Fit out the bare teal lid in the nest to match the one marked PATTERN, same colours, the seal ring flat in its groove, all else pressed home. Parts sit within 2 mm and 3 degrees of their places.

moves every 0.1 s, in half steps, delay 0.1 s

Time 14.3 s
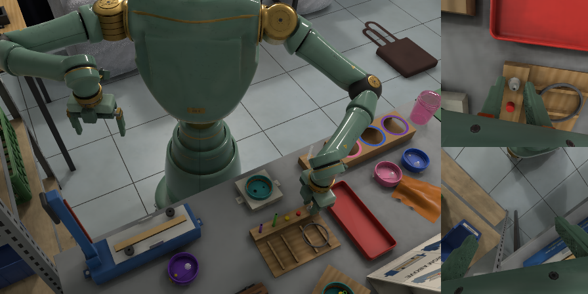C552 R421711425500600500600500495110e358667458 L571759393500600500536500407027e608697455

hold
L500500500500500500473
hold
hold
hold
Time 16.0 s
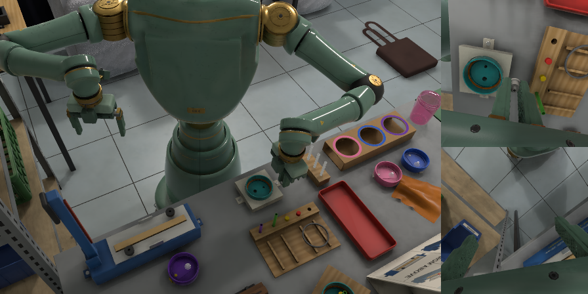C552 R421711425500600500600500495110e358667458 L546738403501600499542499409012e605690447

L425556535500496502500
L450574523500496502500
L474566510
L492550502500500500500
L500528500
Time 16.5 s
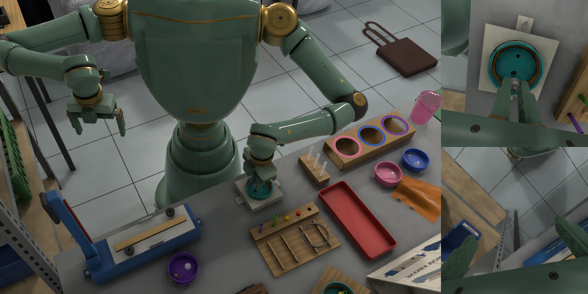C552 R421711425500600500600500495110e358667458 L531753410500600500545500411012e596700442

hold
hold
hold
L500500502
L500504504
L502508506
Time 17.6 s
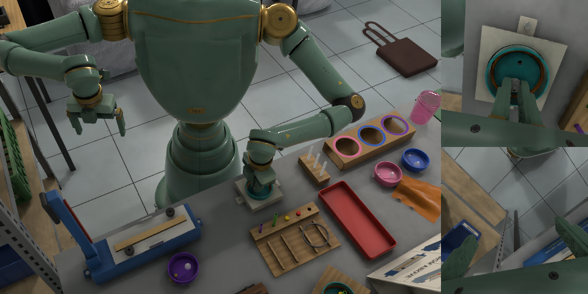C552 R421711425500600500600500495110e358667458 L532758411500600500545500411012e596703444

L502510500
L502514500
L500500500
L502490500
hold
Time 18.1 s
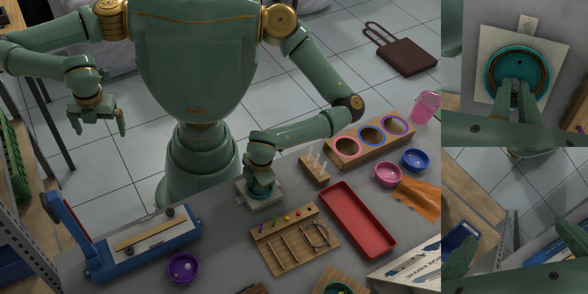C552 R421711425500600500600500495110e358667458 L532759410500600499545499411012e596704444

hold
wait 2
L500500502
L500504502
L502508502
L502512502
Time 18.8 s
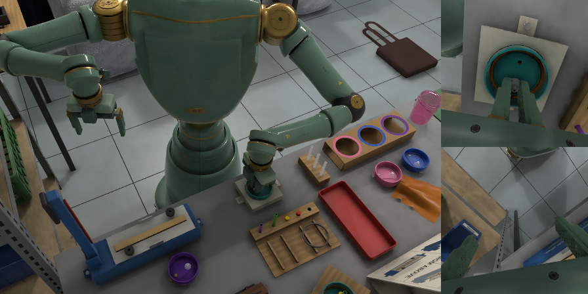C552 R421711425500600500600500495110e358667458 L532759411500600499545499411012e596704444

L502512502
L502512502
L502514502
L502518502
L504522504
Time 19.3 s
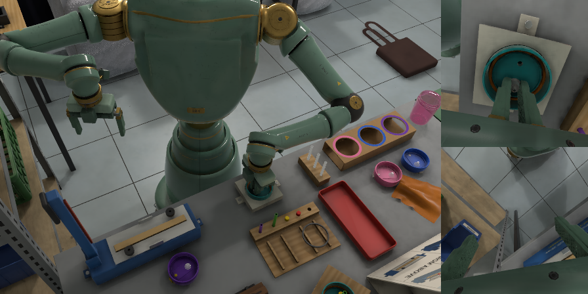C552 R421711425500600500600500495110e358667458 L531761410500600499545499411012e596705445

L502500502
hold
hold
hold
hold
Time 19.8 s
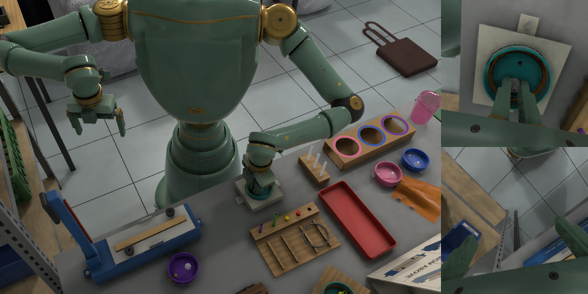C552 R421711425500600500600500495110e358667458 L531761410500600499545499411012e596705445

hold
L504500502500500500515
L504500502500500500508
hold
hold
hold
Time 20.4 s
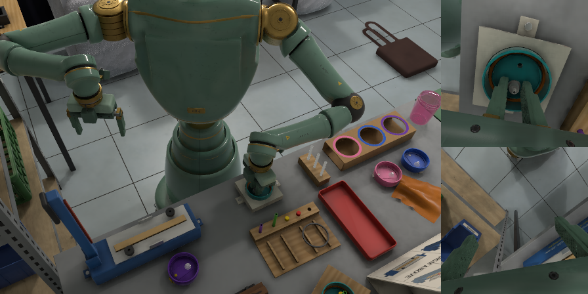C552 R421711425500600500600500495110e358667458 L532761411500600499545499411020e596705445

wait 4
L498500502
hold
hold
hold
L500480502
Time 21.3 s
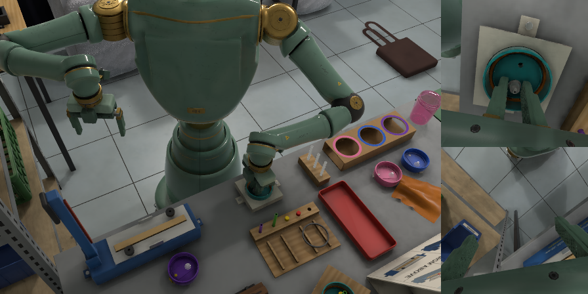C552 R421711425500600500600500495110e358667458 L532761411500600499545499411020e596705445

L502456502500500500511
L510436492500502500500
L520426480500504500500
L537432463502506500500
L549444445502508500500
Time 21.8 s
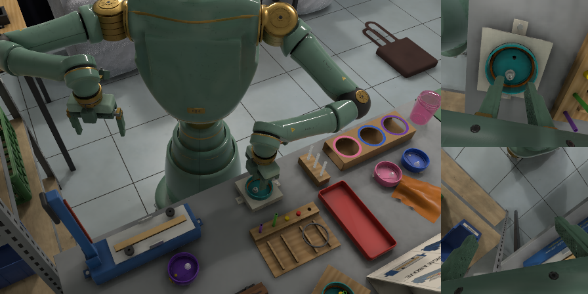C552 R421711425500600500600500495110e358667458 L534748409500600499543499410031e598697443

L557456433500508500500
L561466429500508500500
L561480431500506498500
L555496439498504498500
L537516461
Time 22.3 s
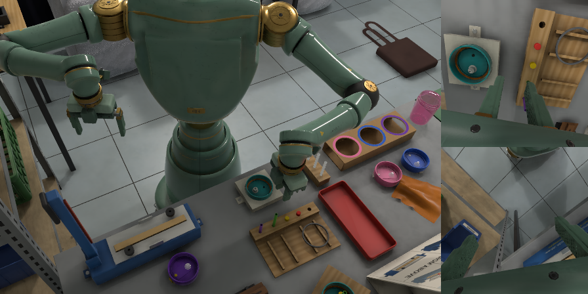C552 R421711425500600500600500495110e358667458 L549737391500600500537500407031e600690441

L518526482
L506520496
hold
L500500500500500500500
L500500500
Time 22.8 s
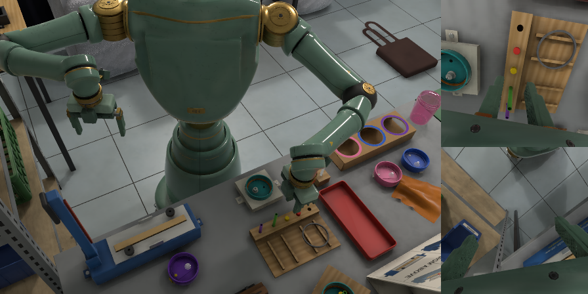C552 R421711425500600500600500495110e358667458 L554741385500600500536500407031e600692442

hold
hold
hold
L496514500500500500497
L492530500e490524502
L494546498
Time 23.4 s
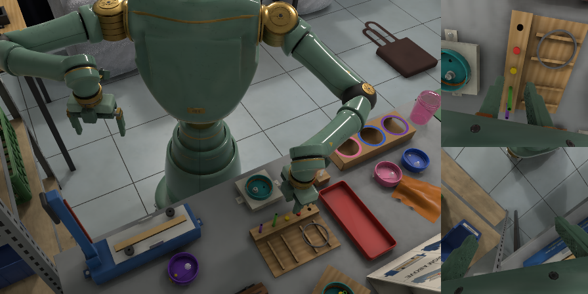C552 R421711425500600500600500495110e358667458 L554742385500600500536500407028e599693442

L498558498
L498558500
L500550504
L498534502
L496520498
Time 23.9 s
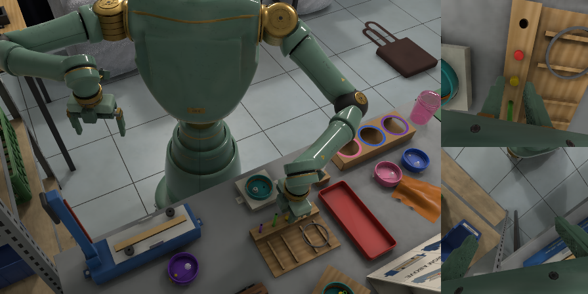C552 R421711425500600500600500495110e358667458 L553757385500600500536500407028e596701443

L498510500
hold
hold
L500498500
L500498500500500500473
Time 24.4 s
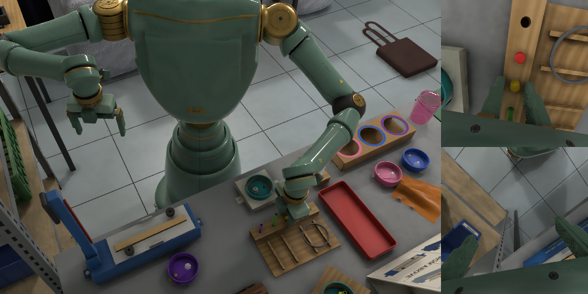C552 R421711425500600500600500495110e358667458 L553760385500600500536500407028e595702443

hold
hold
hold
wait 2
L498482500
L498462502
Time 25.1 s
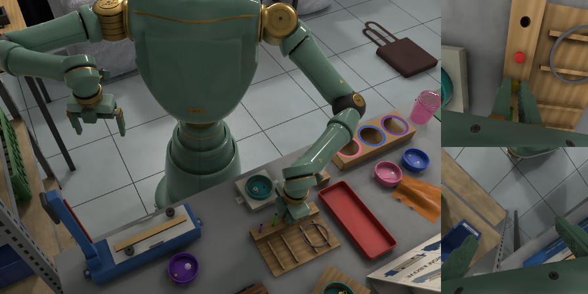C552 R421711425500600500600500495110e358667458 L553760385500600500536500407012e595702443

L498440508
L494424518500498500500
L485422536500494500500
L475434554502494500500
L467458571502494500500
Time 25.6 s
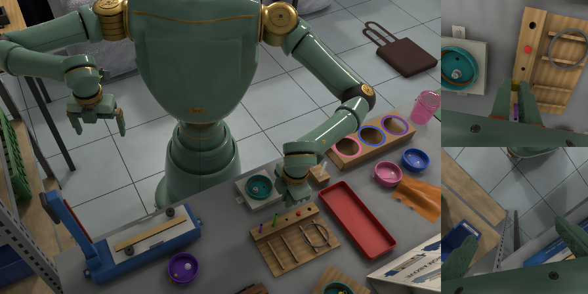C552 R421711425500600500600500495110e358667458 L551743389500600499538499407012e600694443

L461484585502494500500
L459512585502494500500
L459534577502494500500
L467556555
L478570532502498502500
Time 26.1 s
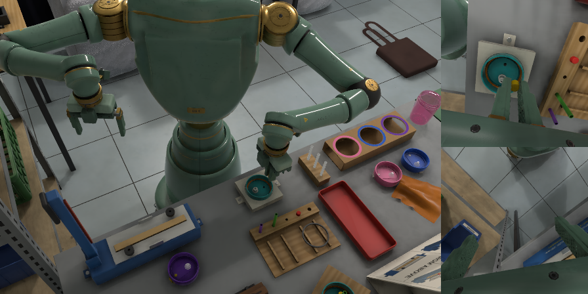C552 R421711425500600500600500495110e358667458 L540743411501600499544498410012e603692446

L488562516e492542514
L496540506e494530512
L500520502
hold
hold
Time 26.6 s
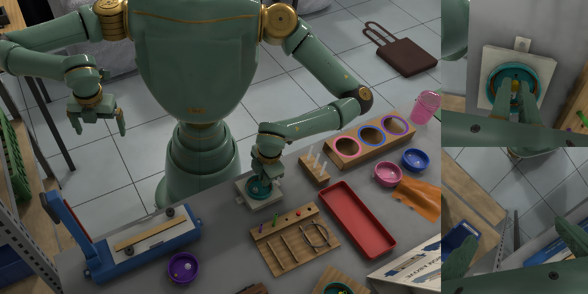C552 R421711425500600500600500495110e358667458 L538755414500600500544500410012e601700448

hold
L502508500
L506518498
hold
L502502500
hold
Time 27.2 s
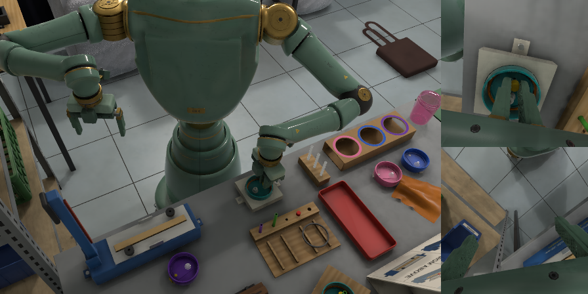C552 R421711425500600500600500495110e358667458 L538758414500600500544500410012e602701449

hold
L498502502
L498504502
L498506500
L498508500
L500508500
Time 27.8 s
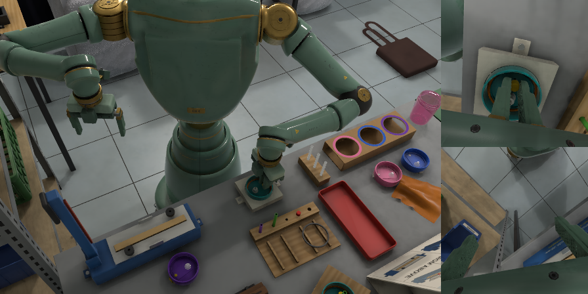C552 R421711425500600500600500495110e358667458 L538758414500600500544500410012e601702449

L502508500
L502508500
L502512498
L502514498
L502514500
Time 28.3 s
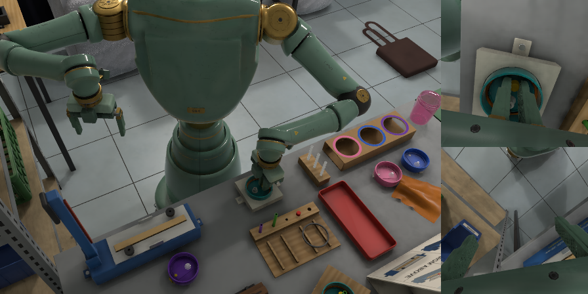C552 R421711425500600500600500495110e358667458 L538761413500600500544500410012e601703450

L502512500
L500500500
hold
hold
hold
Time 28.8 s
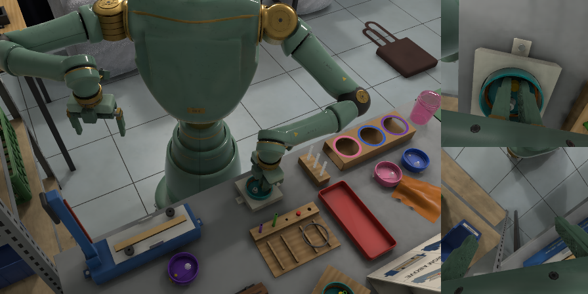C552 R421711425500600500600500495110e358667458 L538761413500600500544500410012e601703450

hold
hold
L500500500500500500514
L500500500500498500507
L504500500
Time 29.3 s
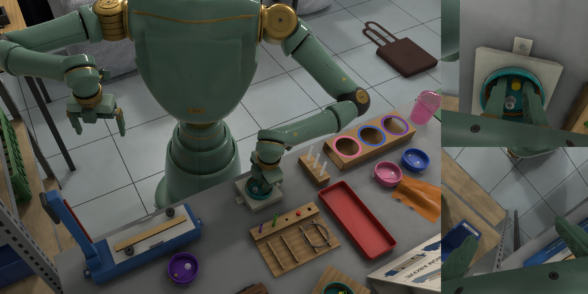C552 R421711425500600500600500495110e358667458 L538761413500600500544500410023e601703450

hold
hold
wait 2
L502480502
L502458500500502500512
L504436488
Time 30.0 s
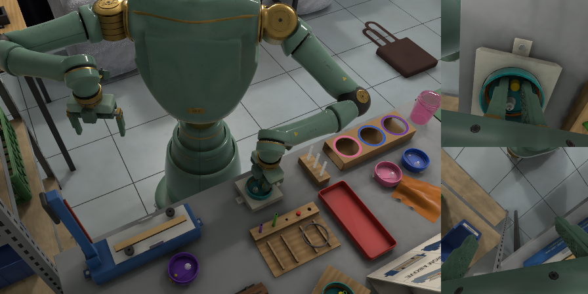C552 R421711425500600500600500495110e358667458 L538760414500600500545500411018e601702449

L506424474500504500500
L507430450500506498500
L509442428500506498500
L513454416500508500500
L519462410500508500500
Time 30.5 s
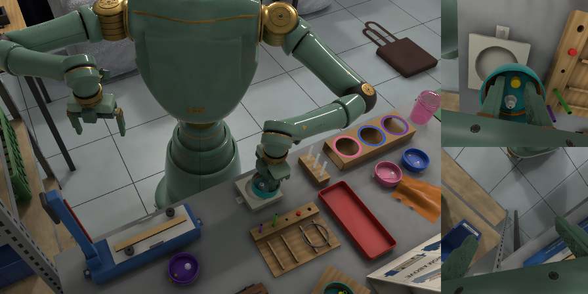C552 R421711425500600500600500495110e358667458 L540742403501600500541499409028e600693442

L517478410500506500500
L513494416
L507514446498502500500
L502526476e482524496
L500520494
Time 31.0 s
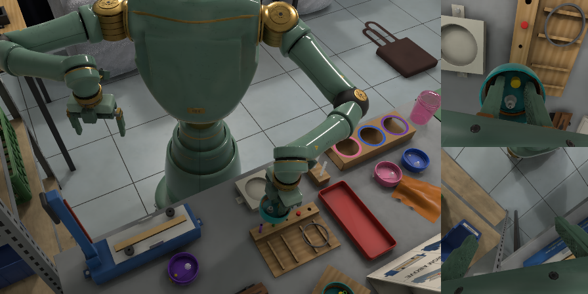C552 R421711425500600500600500495110e358667458 L544738381500600501536501407028e592691434

hold
hold
hold
L498490506
L498482512
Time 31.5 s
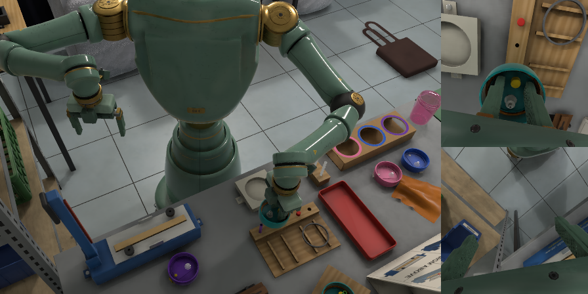C552 R421711425500600500600500495110e358667458 L544741380500600500536500407028e591694434

L494484528
L489492544502500498500
L489498552
L491502556
L491502558502500498500
